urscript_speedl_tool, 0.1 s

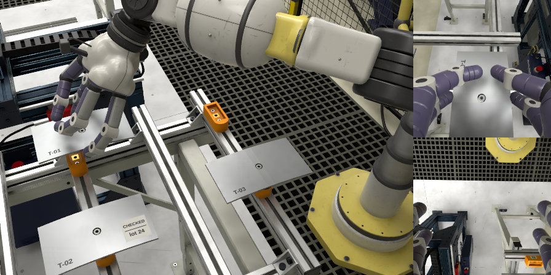R 223 547 1196, 0 100 0, 43 0 -90, 202, tips 29 -117 235, 29 116 235, -29 116 235, -29 -116 235. L -299 662 674, -57 78 -25, -40 0 92, 13, tips 29 27 230, 29 -12 227, -29 -69 235, -29 68 234. Camera 783, 1 72 69, 100 -1 0

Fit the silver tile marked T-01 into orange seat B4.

speedl(in_tool([0.001, -0.001, 0.000, 0.00, 0.00, 0.00]), a=5) # right
rq_move(0) # right
set_thumb([0.000, 0.000, 0.000]) # right
set_index([0.000, 0.000, 0.000]) # right
set_middle([0.000, 0.000, 0.000]) # right
set_ring([0.000, 0.000, 0.000]) # right
speedl(in_tool([-0.172, 0.002, -0.137, 0.00, 0.00, 0.00]), a=5) # left
rq_move(238) # left
set_thumb([0.000, 0.000, 0.000]) # left
set_index([0.000, 0.000, 0.000]) # left
set_middle([0.000, 0.000, 0.000]) # left
set_ring([0.000, 0.000, 0.000]) # left
